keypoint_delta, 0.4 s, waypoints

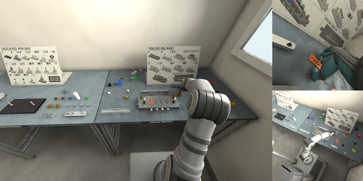R 334 553 541, 0 100 0, 42 0 91, 18, tips 13 18 91, 14 61 92, 5 37 62. Base. Camera 551, 0 69 72, 100 0 0

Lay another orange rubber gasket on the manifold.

R500501500503500508496500492t501505500i501492500m500500500
